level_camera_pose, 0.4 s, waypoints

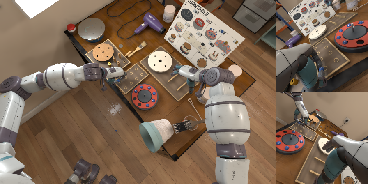R 238 792 345, 0 100 0, -61 0 80, 119, tips 21 -14 151, 30 130 153, 6 130 154. L -139 922 414, 0 100 0, -80 0 -60, 5, tips 24 -38 133, 27 -74 135, 9 -54 86. Base. Camera 1695, -1 94 34, 100 1 0
R560698336500600500439500580119t500500500i500500500m500500500 L465730354500600500420500440005t500500500i500500500m500500500 B500500500

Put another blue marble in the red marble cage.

Rt501500500 L472730352500600500420500440003t500498499i500502499m500500501
